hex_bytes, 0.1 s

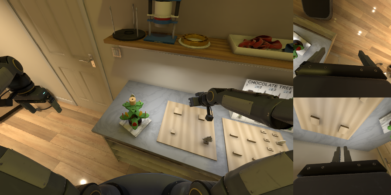R 272 504 452, -9 82 57, -99 0 -15, 10. L -474 423 335, 0 100 0, -100 0 -3, 110. Base. Camera 1586, 0 71 70, 100 0 0

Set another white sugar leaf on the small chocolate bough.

82774781A8748008AAE82800800800800800800000800800800
